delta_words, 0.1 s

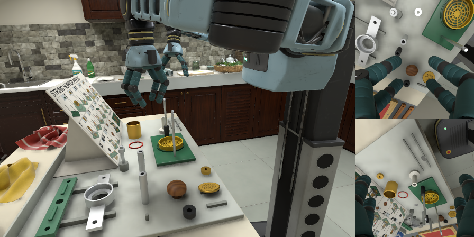R -30 125 973, -8 97 -25, 95 0 -30, 112, tips 18 -66 131, 19 66 131, -19 66 131, -19 -66 131. L -86 132 528, 0 100 1, 76 0 64, 34, tips 18 25 131, 19 -25 131, -19 -25 131, -19 25 131. Base. Camera 377, -1 34 94, 100 4 0

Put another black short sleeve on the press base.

R right 0 tipaway 0t500500500i500500500m500500500r500500500 L left 10 near 40 tipnear 1 cw 11 close 1t500500500i500500500m500500500r500499500 B500500500
